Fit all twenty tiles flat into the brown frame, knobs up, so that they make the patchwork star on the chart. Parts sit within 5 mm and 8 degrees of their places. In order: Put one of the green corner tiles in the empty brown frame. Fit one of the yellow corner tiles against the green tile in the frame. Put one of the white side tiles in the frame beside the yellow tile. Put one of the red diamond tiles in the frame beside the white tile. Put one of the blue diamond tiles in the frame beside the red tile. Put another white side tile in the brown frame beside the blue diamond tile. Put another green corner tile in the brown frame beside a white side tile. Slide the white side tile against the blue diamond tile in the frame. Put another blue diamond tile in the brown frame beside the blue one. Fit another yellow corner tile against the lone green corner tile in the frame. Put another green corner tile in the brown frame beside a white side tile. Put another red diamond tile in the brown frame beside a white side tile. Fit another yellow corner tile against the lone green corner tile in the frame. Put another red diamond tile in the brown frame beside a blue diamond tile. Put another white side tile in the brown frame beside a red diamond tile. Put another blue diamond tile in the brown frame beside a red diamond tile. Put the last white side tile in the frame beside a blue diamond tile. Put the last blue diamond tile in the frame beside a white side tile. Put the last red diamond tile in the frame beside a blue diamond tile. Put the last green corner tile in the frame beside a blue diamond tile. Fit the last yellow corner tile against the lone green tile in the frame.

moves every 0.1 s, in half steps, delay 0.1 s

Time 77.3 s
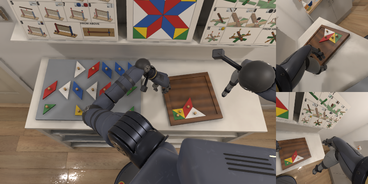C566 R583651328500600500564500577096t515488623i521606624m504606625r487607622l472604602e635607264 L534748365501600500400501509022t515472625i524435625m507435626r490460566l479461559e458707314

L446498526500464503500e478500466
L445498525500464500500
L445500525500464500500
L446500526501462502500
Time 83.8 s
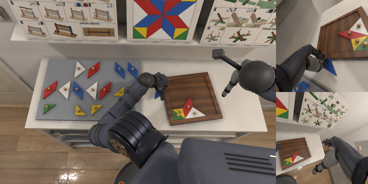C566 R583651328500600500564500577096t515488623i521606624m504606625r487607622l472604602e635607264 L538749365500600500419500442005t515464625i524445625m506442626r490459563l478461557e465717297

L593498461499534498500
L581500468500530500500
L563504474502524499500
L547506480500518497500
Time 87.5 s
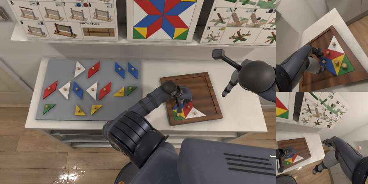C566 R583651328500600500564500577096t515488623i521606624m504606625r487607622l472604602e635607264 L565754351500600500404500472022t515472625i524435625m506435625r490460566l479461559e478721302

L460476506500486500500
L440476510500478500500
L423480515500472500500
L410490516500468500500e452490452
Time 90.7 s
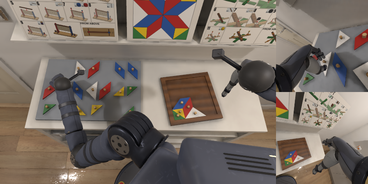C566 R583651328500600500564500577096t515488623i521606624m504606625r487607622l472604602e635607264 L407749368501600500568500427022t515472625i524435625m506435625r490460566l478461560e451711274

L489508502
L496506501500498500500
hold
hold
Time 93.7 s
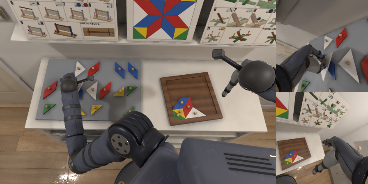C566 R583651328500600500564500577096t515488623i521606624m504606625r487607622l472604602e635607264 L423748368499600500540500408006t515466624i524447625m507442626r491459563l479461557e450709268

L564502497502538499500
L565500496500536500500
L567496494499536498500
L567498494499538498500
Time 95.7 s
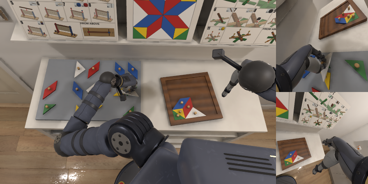C566 R583651328500600500564500577096t515488623i521606624m504606625r487607622l472604602e635607264 L496748364499600500414499449006t515466624i524447625m507442626r491459563l479461557e437699285

L568498493499538498500
L570500495499538498500
L568500496500536500500
L568500499500536500500
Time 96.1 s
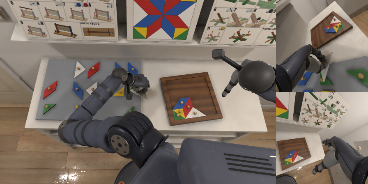C566 R583651328500600500564500577096t515488623i521606624m504606625r487607622l472604602e635607264 L511748362500600500403500476006t515466624i524447625m507442626r491459563l479461557e440699297

L567500500499536498500e536512559
L565498498500536497500
L564496497502538499500
L563496495500538500500
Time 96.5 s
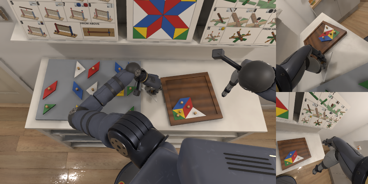C566 R583651328500600500564500577096t515488623i521606624m504606625r487607622l472604602e635607264 L526749362500600500400500504006t515466624i524447625m507442626r491459563l479461557e447701311

L563498493500536500500
L564498491500536500500
L566498493499536498500
L560498495499534498500
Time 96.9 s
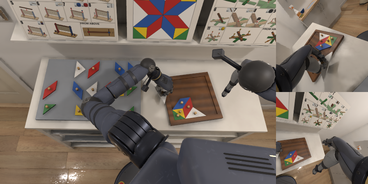C566 R583651328500600500564500577096t515488623i521606624m504606625r487607622l472604602e635607264 L541748361499600500405499533006t515466624i524447625m507442626r491459563l479461557e458703322

L554498498500530500500
L544500499502524499500
L533504498502518499500
L520508498500512500500
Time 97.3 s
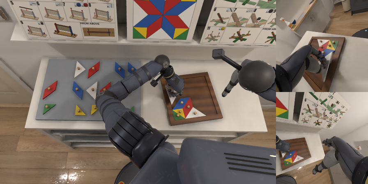C566 R584651328500600500564500577096t515488623i521606624m504606625r487607622l472604602e635607264 L553748360500600500416500554006t515466624i524447625m507442626r491459563l479461557e471705330

L511512498
L506516500
L502522499
L499520498
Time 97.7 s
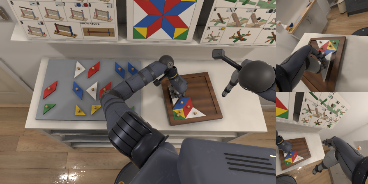C566 R583651328500600500564500577096t515488623i521606624m504606625r487607622l472604602e635607264 L556751360500600500419500558006t515466624i524447625m507442626r491459563l479461557e475705331

L499514498
L500508500
L500504500
L500502500500502500500
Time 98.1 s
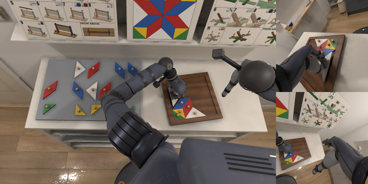C566 R583651328500600500564500577096t515488623i521606624m504606625r487607622l472604602e635607264 L556754360500600500419500558006t515466624i524447625m507442626r491459563l479461557e476706330

hold
hold
hold
L502502496
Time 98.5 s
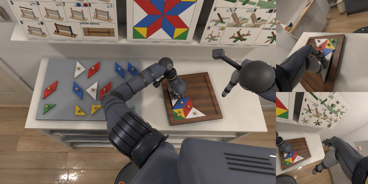C566 R583651328500600500564500577096t515488623i521606624m504606625r487607622l472604602e635607264 L556755360500600500419500559006t515466624i524447625m507442626r491459563l479461557e476706330

L502506493500502500500
L500510494
L500512497
L499510493
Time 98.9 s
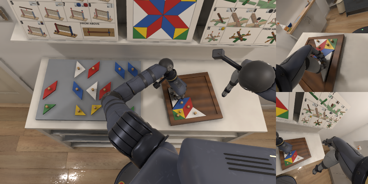C566 R583651328500600500564500577096t515488623i521606624m504606625r487607622l472604602e635607264 L556756359500600500420500560006t515466624i524447625m507442626r491459563l479461557e476707329

L497504487
L494502484
L494502484
Lt500501500i500496500m500499500r500500501l500500501
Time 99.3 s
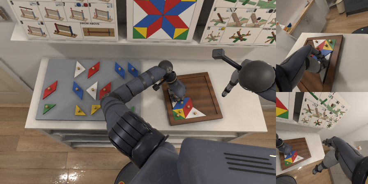C566 R583651328500600500564500577096t515488623i521606624m504606625r487607622l472604602e635607264 L555757357500600500420500560004t515464624i524447625m506444625r491459563l479461557e475707328

L502502499t500506501i500491500m500494501r500500502l500500502
Lt500509501i500488500m500491501
Lt500506500r500500502
Lt500503500m500496500r500501501l500500501
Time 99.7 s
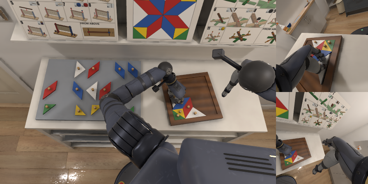C566 R583651328500600500564500577096t515488623i521606624m504606625r487607622l472604602e635607264 L555758356500600500420500559015t515469624i524439625m506439625r491459564l479461559e474708327

Li500499500
L500498500
L500492500
L500486500
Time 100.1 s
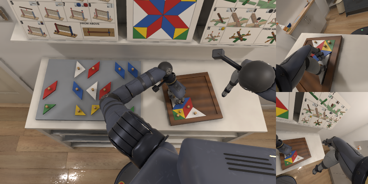C566 R583651328500600500564500577096t515488623i521606624m504606625r487607622l472604602e635607264 L555758356500600500420500559022t515472624i524435625m506435625r491460566l479461560e474708328

L497478500
L492472497
L476472491
L458474486500498500500
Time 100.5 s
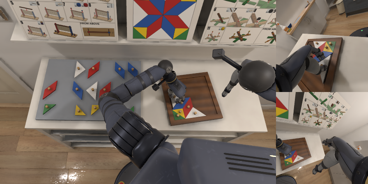C566 R584651328500600500564500577096t515488623i521606624m504606625r487607622l472604602e635607264 L554753355500600500420500559022t515472624i524435625m507435625r491460566l479461560e473706328

L439476479500496500500e438484478
L424480474500496500500e425478470
L414488469500496500500e416470462
L408498469500496500500
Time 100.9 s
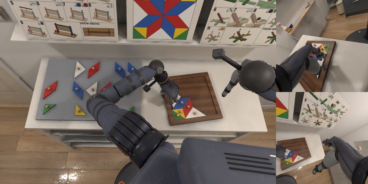C566 R584651328500600500564500577096t515488623i521606624m504606625r487607622l472604602e635607264 L542748351500600500418500558022t515472624i524435625m507435625r491460566l479461560e459702324

L405504471498494501500
L407504473498494501500
L407502473500496500500
L408502472500496500500e445466434
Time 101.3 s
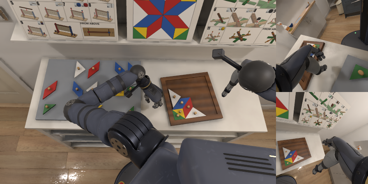C566 R583651328500600500564500577096t515488623i521606624m504606625r487607622l472604602e635607264 L521748345500600500416500554022t515472624i524435625m507435625r491460566l479461560e441693313

L415506471498496501500
L425510473498496501500
L440512481498496501500
L455512489
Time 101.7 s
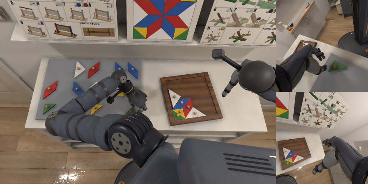C566 R583651328500600500564500577096t515488623i521606624m504606625r487607622l472604602e635607264 L502749339501600500414501551022t515472624i524435625m507435625r491460566l479461560e430687298

L473510494
L489508496
L497506500
L500504500
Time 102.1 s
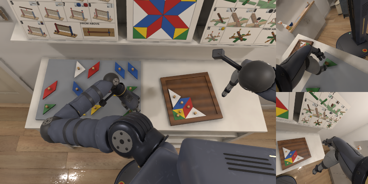C566 R583651328500600500564500577096t515488623i521606624m504606625r487607622l472604602e635607264 L495751337501600500414500550022t515472624i524435625m507435625r491460566l479461560e428685293

hold
L500500500500498500500
hold
hold
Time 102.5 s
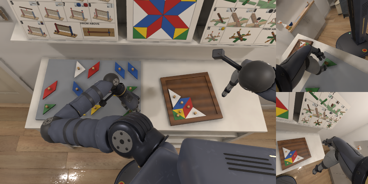C566 R583651328500600500564500577096t515488623i521606624m504606625r487607622l472604602e635607264 L495752337500600500413500550022t515472624i524435625m507435625r491460566l479461560e428685293

L502512499
L503526497t500496500i500504500m500505500
L502526499t500495500i500505500
L500520497t500495500i500505500m500505500
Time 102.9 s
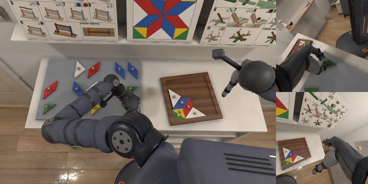C566 R583651328500600500564500577096t515488623i521606624m504606625r487607622l472604602e635607264 L495754337500600500413500550021t515471624i524436625m507436625r491460566l479461560e429687293

L500512500t500496500i500505500m500506500
Lt500496500i500505500m500505500
Lt500496500i500505500m500506500
Lt499500500i500506500m500501500
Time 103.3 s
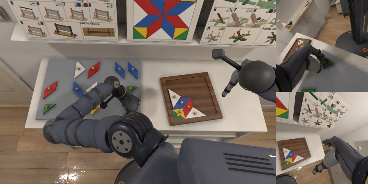C566 R583651328500600500564500577096t515488623i521606624m504606625r487607622l472604602e635607264 L495757337500600500413500550008t515466624i524442626m507443626r491460566l479461560e430688293

Lt500497499i499502499m500502499
Lt500496499r499500499l500500498
L499498498i499499499r499499498
L499492498
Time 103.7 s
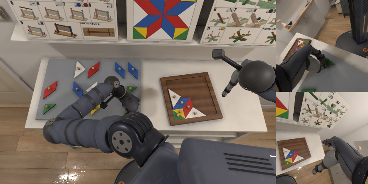C566 R583651328500600500564500577096t515488623i521606624m504606625r487607622l472604602e635607264 L495757337500600500413500550007t515466625i524444625m507444626r490460565l478461559e430688293

L502484499
L504474499
L507468499i500502500r500500499l501499499
L520470498
